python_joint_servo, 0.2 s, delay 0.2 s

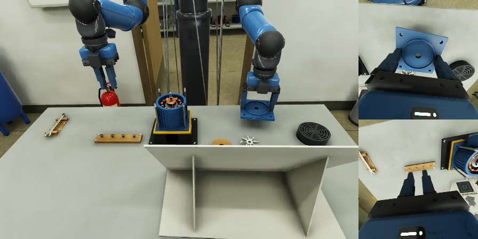R joints 10 5 106 0 -111 -10, 451 -281 201, 0 0 -100, 0 100 0, 23. L joints 1 -4 92 0 -88 -10, 410 220 70, 0 0 -100, 16 99 0, 88. Torso joints 840. Camera 1042 -4 525, -78 -7 -63, -5 100 -6
right.servo_j([0.176, 0.079, 1.858, 0.000, -1.934, -0.179])
right.gripper.move(0.023)
left.servo_j([0.010, -0.066, 1.609, -0.002, -1.544, -0.167])
left.gripper.move(0.088)
torso.move(0.840)

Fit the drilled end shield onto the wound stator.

left.servo_j([-0.022, -0.066, 1.706, -0.002, -1.640, -0.134])
left.gripper.move(0.082)
